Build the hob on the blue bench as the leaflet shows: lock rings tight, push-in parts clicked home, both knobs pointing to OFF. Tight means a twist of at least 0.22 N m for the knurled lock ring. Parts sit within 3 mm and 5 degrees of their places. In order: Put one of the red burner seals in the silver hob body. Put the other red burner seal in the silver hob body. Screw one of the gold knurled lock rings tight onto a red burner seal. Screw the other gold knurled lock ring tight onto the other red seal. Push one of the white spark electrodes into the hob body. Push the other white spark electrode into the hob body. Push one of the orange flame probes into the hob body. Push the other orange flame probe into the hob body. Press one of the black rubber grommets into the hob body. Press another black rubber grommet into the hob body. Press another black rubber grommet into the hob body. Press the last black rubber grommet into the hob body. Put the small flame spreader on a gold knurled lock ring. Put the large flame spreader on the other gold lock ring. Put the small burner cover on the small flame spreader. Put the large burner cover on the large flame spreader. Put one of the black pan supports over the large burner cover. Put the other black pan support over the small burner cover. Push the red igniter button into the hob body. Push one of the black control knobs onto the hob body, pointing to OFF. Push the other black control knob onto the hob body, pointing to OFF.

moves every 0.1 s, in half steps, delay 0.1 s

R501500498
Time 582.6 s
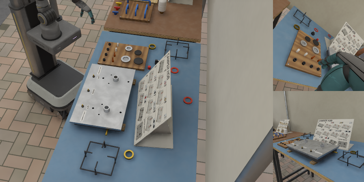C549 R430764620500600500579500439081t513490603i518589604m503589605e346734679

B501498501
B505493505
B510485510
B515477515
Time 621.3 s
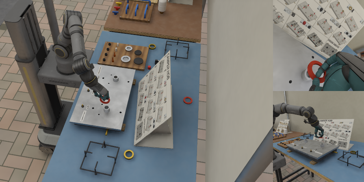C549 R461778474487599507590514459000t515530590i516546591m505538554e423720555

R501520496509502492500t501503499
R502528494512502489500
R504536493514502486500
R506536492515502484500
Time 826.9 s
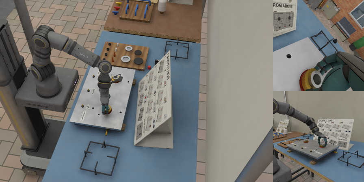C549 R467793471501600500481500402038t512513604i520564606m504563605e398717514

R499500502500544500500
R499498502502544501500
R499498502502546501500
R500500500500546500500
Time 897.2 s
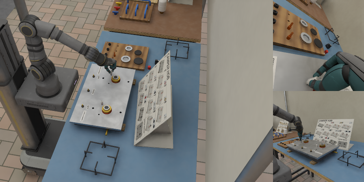C549 R470790534503600498582499558000t513531604i513549605m505538553e378714532

hold
R501498498
hold
hold
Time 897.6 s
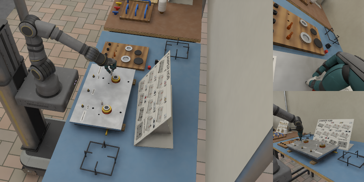C549 R470790534503600498582499558000t513530604i515549605m505538553e378714531

hold
R501500498501500498500
R500500500503500497500
R500500500504500495500t503512496
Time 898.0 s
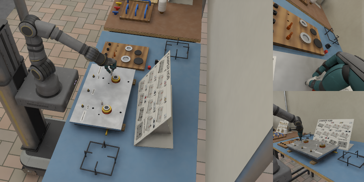C549 R470790534504600498582498558000t513530604i515549605m505538553e377714532

R500500500504500495500
hold
hold
hold
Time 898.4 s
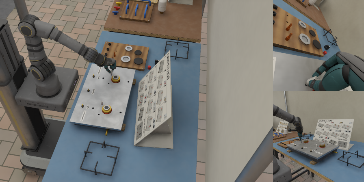C549 R470790534506600500581495558001t514530604i515548605m505538553e377714532

hold
R501504498
R500506497
R500506497
R500506500
R500506500
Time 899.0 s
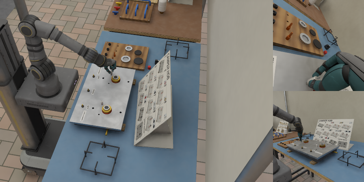C549 R470791534506600500582495558001t514530604i515548605m505538553e377714531

R500506500
hold
hold
hold
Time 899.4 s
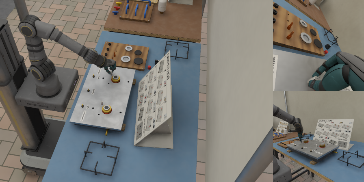C549 R470792534506600500582495558001t514530604i515548605m505538553e377714531

R501500498t502514495i501485494
R501504498t502515494i501484493
R501506498
R501508498t502516494i503484494
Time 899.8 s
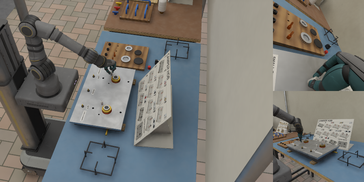C549 R470792534506600500581495558000t514530604i513548605m505538553e378714531

R501510498
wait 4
R500508500
hold
hold
hold
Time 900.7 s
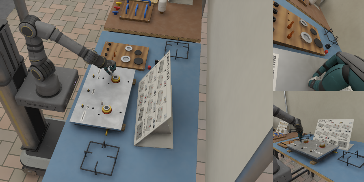C549 R470792534506600500582495558000t514530604i514548605m505538553e378714531

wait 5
R500506500
R500502500
R500500500
hold
R503498500
hold
R501498498
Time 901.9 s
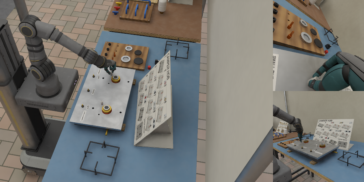C549 R470792534506600500582495558000t514530604i514548605m505538553e378714531

R500496500
hold
Rt501516494i503484493
hold
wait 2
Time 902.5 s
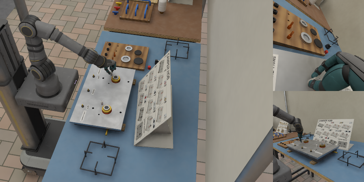C549 R469792534506600500581495558000t513530604i519542604m505538553e377714531

Rt501515494i497491495
Ri497492496
hold
hold
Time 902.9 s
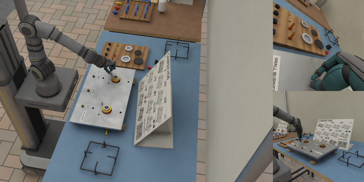C549 R469792535506600500581495558000t512533603i515540602m505538553e377714531

R503500497500500500500
hold
hold
hold
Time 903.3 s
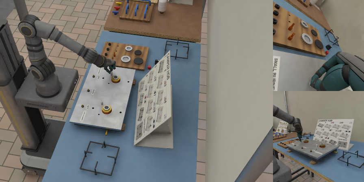C549 R469792535506600500581495558000t512533603i515540603m505538553e377714531

R501500498
hold
hold
hold
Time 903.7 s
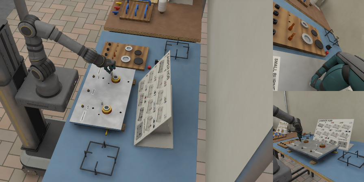C549 R469792535506600500581495558000t511533603i515540603m505538553e377714532

R501500498
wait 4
Rt503511496i501494497
Rt502503499i500502500m500500502
Rt501493501i498512502m500499506
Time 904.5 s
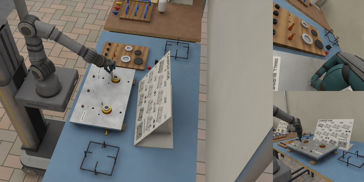C549 R469792535506600500581495558000t511533603i515541603m505538553e377714532

Rt501489502i498515503m500499508
Ri499513502
Rt500493501i499507501m500500504
Rt500497500
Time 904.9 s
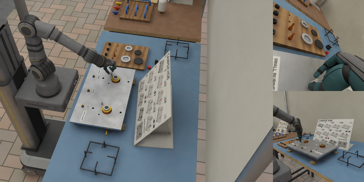C549 R469792535506600500581495558009t512524605i513555605m505537561e377714532

hold
hold
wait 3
R506498492500500503500
R513496485499502507500
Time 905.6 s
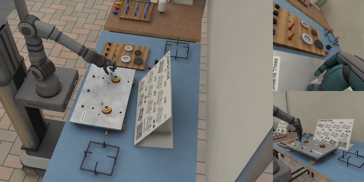C549 R469792535505600500581496558012t513522605i513556605m505537562e377714531

R514498483500502510500
R510498488
R505500494499502504500
hold
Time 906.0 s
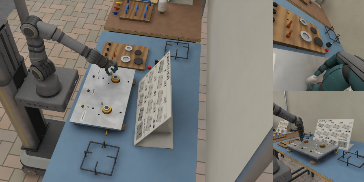C549 R471792533500600500582500557012t513522605i513556605m505537562e380714529

R501500498
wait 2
R499498502502498501500
R497498503
R496500505
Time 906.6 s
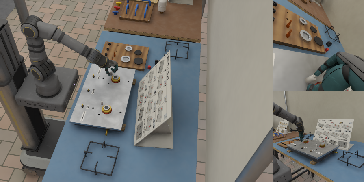C549 R471792533500600500582500557012t513522605i513556605m505537562e380714529

hold
R499500502
R500500500
R500500500
hold
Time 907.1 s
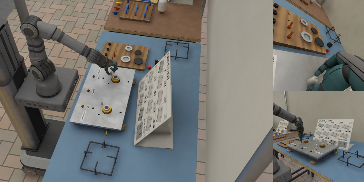C549 R470792534500600500582500557012t513522605i513556605m505537562e380714530

hold
Rt500506500i500495500
hold
Rt500506500i500494500
Rt500505500i501494500
Rt500505500i501494500
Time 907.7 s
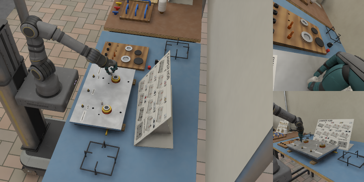C549 R470792534500600500582500557003t513528605i513551606m505537562e380714530

Rt500501499i500498499
Rt501505498i501494498m500500499
Rt501509496i501491496m500500497
Rt501511496i502489496
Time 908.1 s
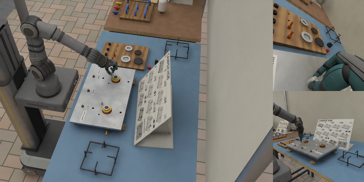C549 R470792534500600500582500557002t513528604i513549606m505537562e380714530

Rm500500497
Rt501511497m500500497
hold
Rm500500497
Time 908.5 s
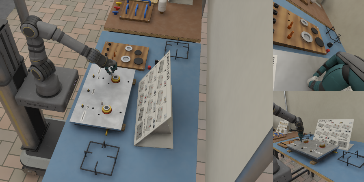C549 R470792534500600500582500557001t513529604i514549605m505537557e380714530

hold
hold
Rm500500498
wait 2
Rm500501498
R500496500
R501494498
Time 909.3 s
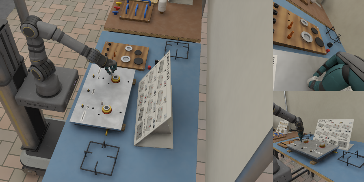C549 R470792534500600500582500557001t513529604i514549605m506538553e380714530

R501490498
R501490498
R500488500
hold
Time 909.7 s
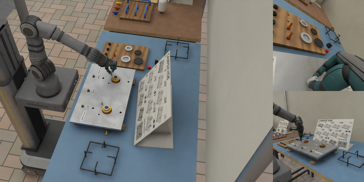C549 R470790534500600500582500557001t513529604i514549605m506538553e379714530

hold
hold
R503502500
R503506500
R501508498
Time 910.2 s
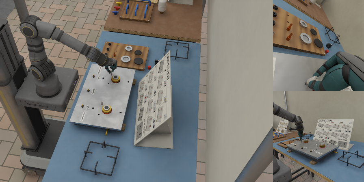C549 R470790534500600500582500557001t513529604i514549605m506538553e379714530

R500508497
R500508497
R498506499
hold
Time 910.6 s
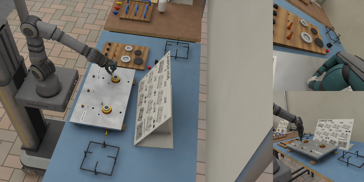C549 R470791534500600500582500557001t513529604i514549605m506538553e380714530

hold
R501500498
hold
hold
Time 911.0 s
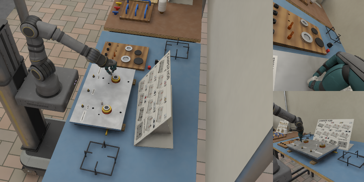C549 R470791534500600500582500557001t513529604i514549605m506538553e380714530

R501502498
R501504498
R501506498
R500506500
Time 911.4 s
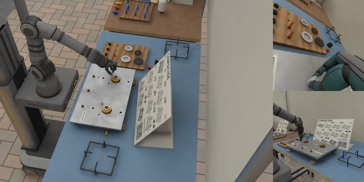C549 R470792534500600500582500557001t513529604i514549605m506538553e380714530

R500508500
Rt502510497
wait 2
R500506500
hold
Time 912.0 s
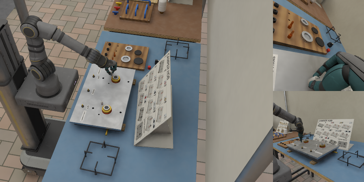C549 R470792534500600500582500557001t513529604i514548605m506538553e380714530

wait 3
R500506500
hold
Rt503511497
hold
hold
R500504500
R501502498
R501500498
R500498500
R500498500
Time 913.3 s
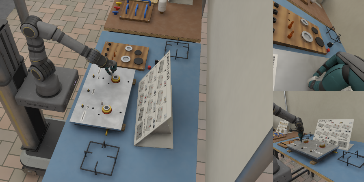C549 R470792534500600500582500557001t513529604i514549605m506538553e380714530

R500498500
hold
hold
hold
hold
hold
R500498500
R500496500
hold
R499496502
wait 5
Rt502506498i501495498
R498498499t501500500i500499500
Rt500499500i500501500
Rt500498500i500501500
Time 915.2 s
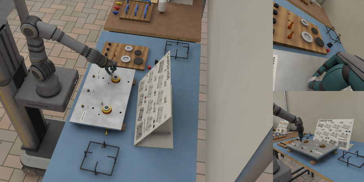C549 R470792534500600500582500557003t513528605i513550606m506538553e380714530

Rt500498500i500502500
Rt500497500i500502500
Rt500493500i499508500m500498503
Ri499507500m500499503
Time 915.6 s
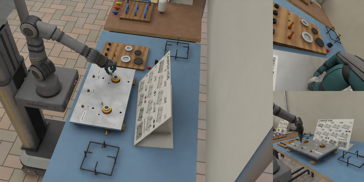C549 R470792534500600500582500557008t512524605i513554606m506538553e380714530

R501496498m500499506
R501486498
R502472501
R502454507m500501503
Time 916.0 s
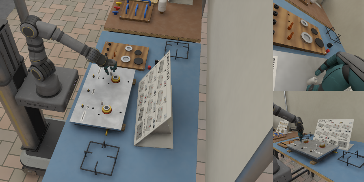C549 R470789534500600500582500557015t512520605i512559606m506536559e379714530

R502446520500506500500m500500502
R501456542502516501500
R498476566502526501500m500500502
R498496581500530500500
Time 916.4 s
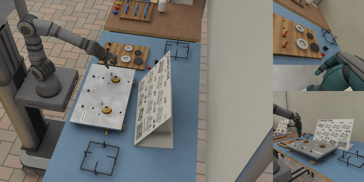C549 R470782541499600500586501550015t512520605i512559606m506536561e374714534

R499508590500532500500
R500520591500530500500
R503528591500528500500e499506533
R505534589501526498500e507508539
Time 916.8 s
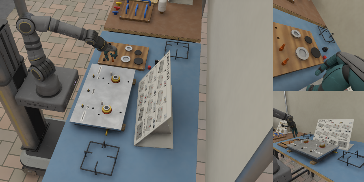C549 R469785557499600500594501533015t512520605i512559606m506537562e371715540

R506538585501524498500
R504546573501522498500
R504556555502516501500
R503568531502510501500
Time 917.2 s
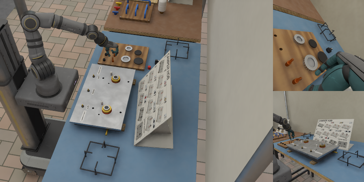C549 R470795572499600500598501518015t512520605i512559606m506537562e374717548

R501570511
R498556499
R498536496
hold
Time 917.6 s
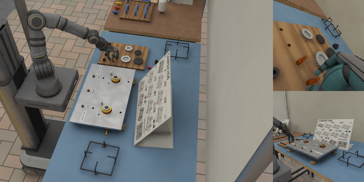C549 R470804573499600500598501517015t512520605i512559606m506537562e379718550

hold
R501500498
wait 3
R498500499t500502500i500497500
R497500500t501506499i501493499m500500499
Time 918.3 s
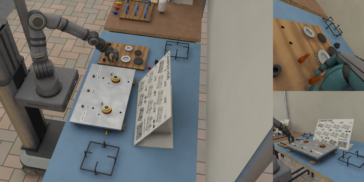C549 R470805573499600500598501518014t512521605i513558606m506537562e379718550

Rt500503500i500496500m499500500
Rt500505500i500494500
Ri500495500m500500501
Rt500504500i501494500
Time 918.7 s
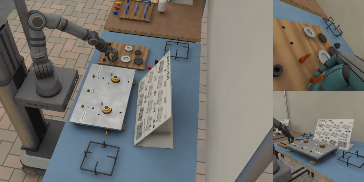C549 R470805573499600500598501518005t513526605i513551606m505537562e379718550

Rt500505500i501494500
Rt500505500i501494500
Rt500501500i500497499
Rt500505498i501493497m500500499
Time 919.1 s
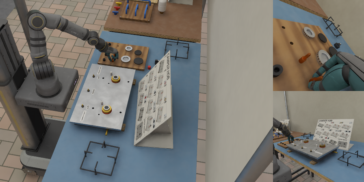C549 R470805573499600500598501518002t513528605i513549607m505537562e379718550

Rt501509496i502489495m500500497
Rt501510496
Rt501511496i502489496m500500497
Rt501511497m500500497
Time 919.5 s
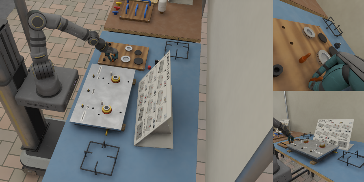C549 R470805573499600500598501518001t513528604i514547605m505537560e379718550

hold
Rm500500497
Ri501488496
Rm500500497
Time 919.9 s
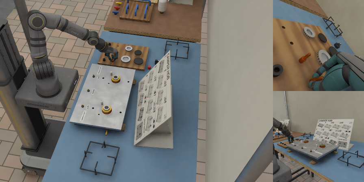C549 R470805573499600500598501518001t513529604i514548606m505537556e379718550

hold
hold
R500498497m500501498
R498494499
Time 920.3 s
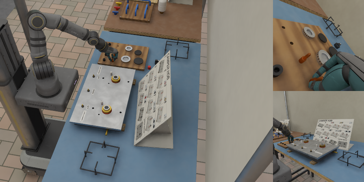C549 R470805573499600500598501518001t513528604i513547606m506537554e379718550

R498490499
R498486499
R500482497
R501478498
